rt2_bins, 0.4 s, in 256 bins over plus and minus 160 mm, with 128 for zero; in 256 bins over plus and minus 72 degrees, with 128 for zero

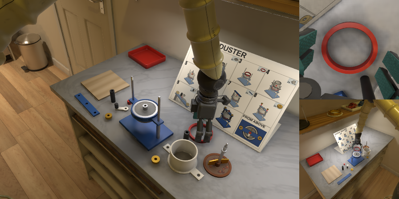R 576 -636 29, 0 0 -100, -97 -25 0, 103. Base. Camera -46 -654 680, 72 25 -65, 33 -94 0

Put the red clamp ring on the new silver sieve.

0 128 127 116 128 128 128 21 128 128 128
